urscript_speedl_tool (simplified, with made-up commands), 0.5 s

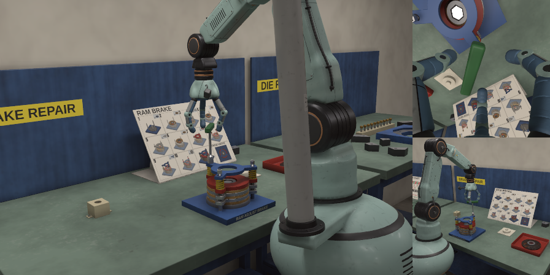R -10 243 1279, 0 100 0, -92 -1 40, 77, tips 0 -46 146, 40 23 146, -39 25 146. Base. Camera 491, -1 21 98, 100 3 0

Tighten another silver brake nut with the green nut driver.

speedl(in_tool([-0.015, -0.007, -0.004, 0.00, 0.01, -0.44]), a=5)
rq_move(116)
set_thumb([0.000, 0.000, 0.000])
set_index([0.000, 0.000, 0.000])
set_middle([0.005, -0.001, -0.001])
set_base([0.000, 0.000, 0.000])
